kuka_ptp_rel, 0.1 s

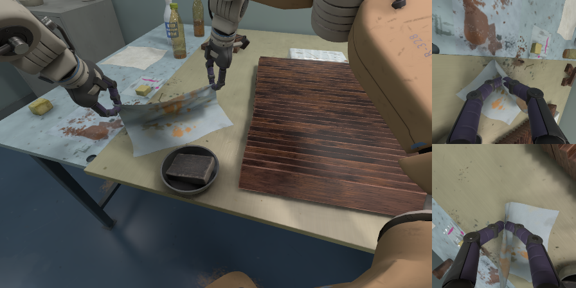R joints 124 17 -123 51 -71 25 -53, 609 -301 875, 32 0 -95, -95 2 -32, 0, tips 0 -7 146, 0 7 146. L joints 122 -10 -118 49 -50 21 -53, 613 -18 887, 47 -29 -83, 67 -50 55, 0, tips 0 5 146, 0 -7 148. Torso joints 309. Camera 120 -40 1178, 61 -34 -72, -48 -88 0

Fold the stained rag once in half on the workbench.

R: PTP_REL {A1 0.17, A2 0.58, A3 0.30, A4 1.39, A5 -1.12, A6 0.25, A7 0.39}
R: GRIP(0.4)
L: PTP_REL {A1 0.35, A2 0.38, A3 0.72, A4 2.30, A5 -0.95, A6 -0.49, A7 0.61}
